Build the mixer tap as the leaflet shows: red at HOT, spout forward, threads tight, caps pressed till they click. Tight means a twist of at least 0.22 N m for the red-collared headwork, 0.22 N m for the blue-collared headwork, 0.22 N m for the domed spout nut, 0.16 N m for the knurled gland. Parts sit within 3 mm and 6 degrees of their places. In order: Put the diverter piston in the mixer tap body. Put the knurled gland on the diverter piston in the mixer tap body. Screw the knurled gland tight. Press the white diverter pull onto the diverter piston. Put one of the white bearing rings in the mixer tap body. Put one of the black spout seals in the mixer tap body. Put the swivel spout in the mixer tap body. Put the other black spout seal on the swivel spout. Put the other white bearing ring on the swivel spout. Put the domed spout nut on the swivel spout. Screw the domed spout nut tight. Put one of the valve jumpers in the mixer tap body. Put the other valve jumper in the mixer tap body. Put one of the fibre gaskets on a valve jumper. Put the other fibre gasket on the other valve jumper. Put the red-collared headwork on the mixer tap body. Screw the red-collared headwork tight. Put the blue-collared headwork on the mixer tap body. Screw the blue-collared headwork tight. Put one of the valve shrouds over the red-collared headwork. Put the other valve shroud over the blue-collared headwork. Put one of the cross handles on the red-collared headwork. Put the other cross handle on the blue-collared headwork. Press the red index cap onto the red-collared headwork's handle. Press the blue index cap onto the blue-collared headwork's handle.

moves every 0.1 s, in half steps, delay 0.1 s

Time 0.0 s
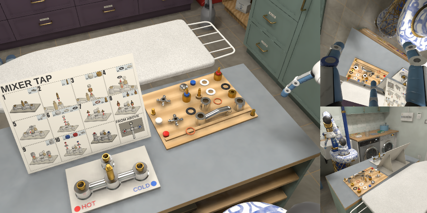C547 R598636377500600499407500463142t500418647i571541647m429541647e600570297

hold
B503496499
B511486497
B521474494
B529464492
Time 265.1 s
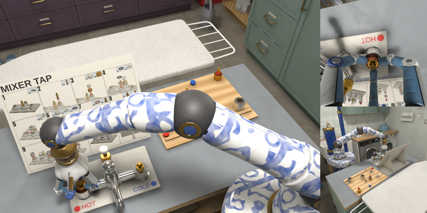C547 R441697362500600501406500533027t500476633i517510632m482510632e517609350

R500510500
R500506500
R500504500
hold
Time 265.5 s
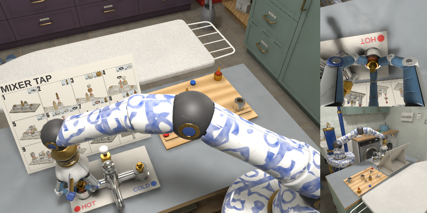C547 R441699362500600501406500533027t500476633i517510632m482510632e516610350

hold
Rt500503498i495498497m505497497
Rt500500501i499500500m500499500
Rt500499500i501500500m499500500
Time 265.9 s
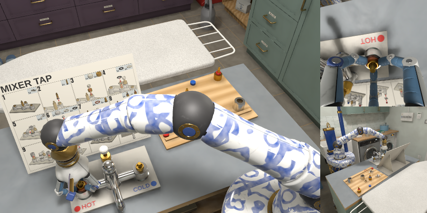C547 R441699362500600501406500533028t500476632i517510632m482511632e516610350

Rt500498500i502501500m498501500
Rt500497500i503502500m497502500
Rt500496500i503502500m497502500
Ri505503500m496502500
Rt500499500
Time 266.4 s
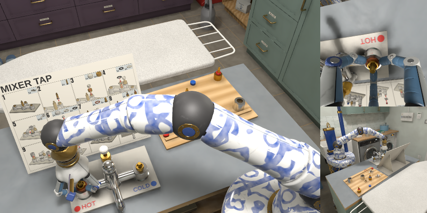C547 R441700362500600501406500533034t500473633i520512632m479512632e516610350

hold
hold
R500494500
R502488499
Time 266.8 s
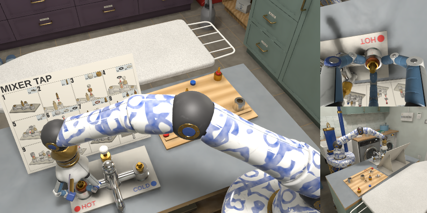C547 R441700362500600501406500533039t500472633i524514633m477513632e516610350

R502480499
R501472502
R501470502
R500472500
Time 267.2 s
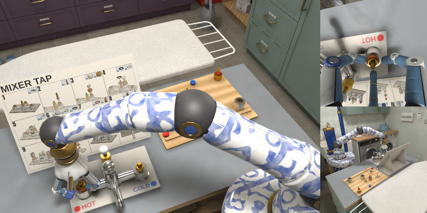C547 R441696362500600501406500533039t500472633i524514633m476513632e517608350

R500480500
R500490500
hold
hold
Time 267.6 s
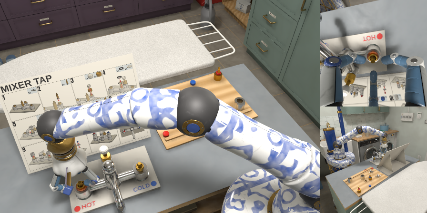C547 R441691362500600501406500533039t500472633i524514633m476513632e518607350

R500480500t500498500i502501500m498501500
R504460502m498502500
R513444508
R527440517m499501500
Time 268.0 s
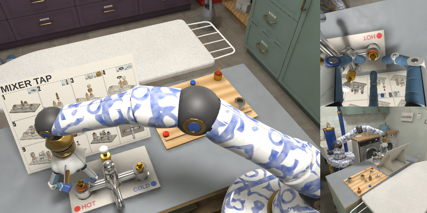C547 R441688362500600501406500533042t500471633i525515633m475514632e519605349

R551448532499498498500
R571464547
R586482556499498498500
R590496558500498500500
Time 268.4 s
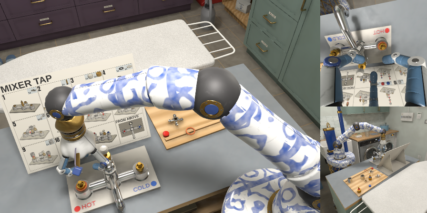C547 R451677368500600501405500533044t500470633i526515633m474515632e528595352

R591506557500496500500
R591512557
R590516558500496497500
R588518560
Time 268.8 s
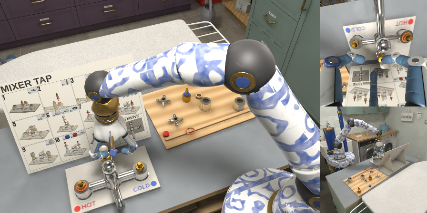C547 R470678380499600500405499531044t500470633i526515633m474515632e541584356

R587520558500498497500
R590522558499498498500
R588524557499496498500
R588526557
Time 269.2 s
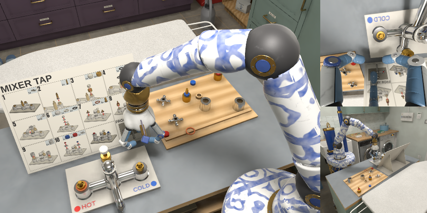C547 R488683392500600500404500528044t500470633i526515633m474515632e550579359

R586526556502498499500
R587528558502498499500
R587530558500496500500
R586532556
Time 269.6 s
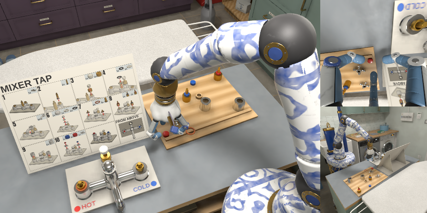C547 R507688404500600500404500526044t500470633i526515633m474515632e557577364

R579534551502498499500
R569534544502498499500
R547532530
R529528519
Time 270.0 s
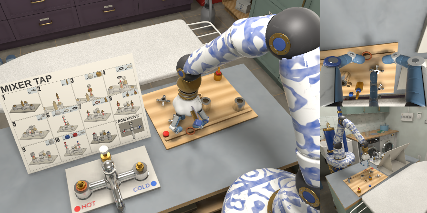C547 R523696415500600500403500524044t500470633i526515633m474515632e562578370

R513518508
hold
hold
hold
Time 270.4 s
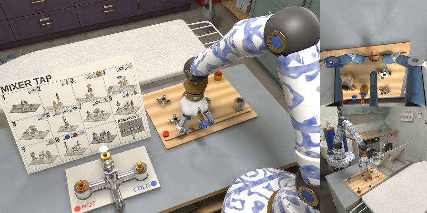C547 R527700417500600500403500524044t500470633i526515633m474515632e563579372

hold
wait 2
R498510501500534500500
R496524501500568500500
R496532501500574500500
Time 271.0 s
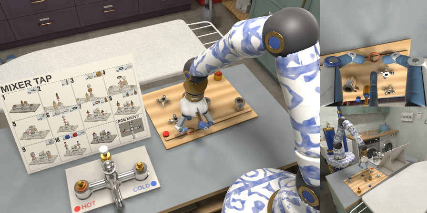C547 R527701417500600500408500539044t500470633i526515633m474515632e562580372

R497530502500560500500
R500526500500534500500
R500520500500512500500
R502512499
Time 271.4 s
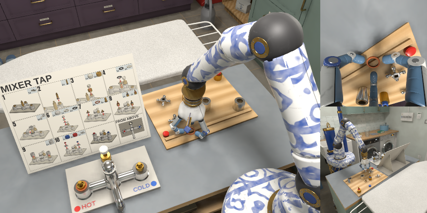C547 R526707417501600500428501569044t500470633i526515633m474515632e556583374

hold
hold
hold
Rt500504500i498498500m502498500
Rt500506500i496497500m504497500
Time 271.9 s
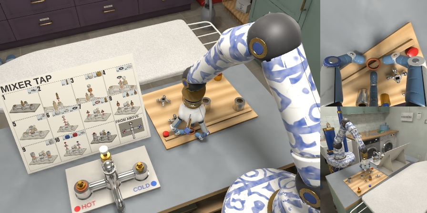C547 R526708417500600500428500569044t500470633i525515632m474515632e556583374

hold
Rt500504500i496498500m504498500
Rt500503500i496498500m504498500
Rm504498500
